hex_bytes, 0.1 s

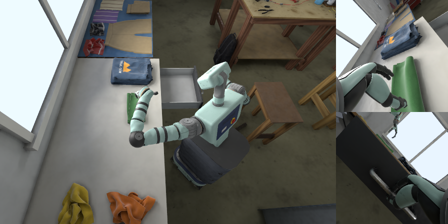R 405 1238 1064, -43 90 -3, -90 -43 -7, 0, tips 13 39 101, 16 45 104, 4 44 102. L -132 994 719, 1 100 -1, 64 -1 -77, 60, tips 13 -3 104, 18 -75 106, 3 -76 105. Base. Camera 1932, 5 85 53, 100 -6 0

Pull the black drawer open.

800800800800800800FFF7E775A84D80087383380081980D80080080080080080041E800800800800800800800800800800800800
